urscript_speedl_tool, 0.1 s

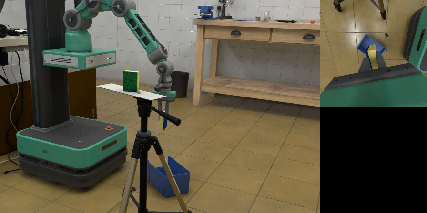R 31 538 1740, -1 100 0, -97 -1 23, 21. Camera 954, 1 26 96, 100 -3 0

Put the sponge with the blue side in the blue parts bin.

speedl(in_tool([-0.086, -0.053, 0.219, 0.00, 0.00, 0.00]), a=5)
rq_move(215)
